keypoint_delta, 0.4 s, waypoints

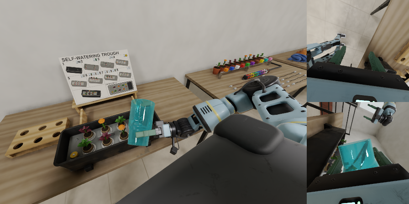R -62 403 253, -97 -8 -23, 19 -85 -50, 85. L -433 354 -33, 0 100 0, -51 0 86, 69. Base. Head -32 41. Camera 1416, 0 66 75, 100 0 0

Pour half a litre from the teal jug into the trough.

R493494514501486491499494520 L500500500
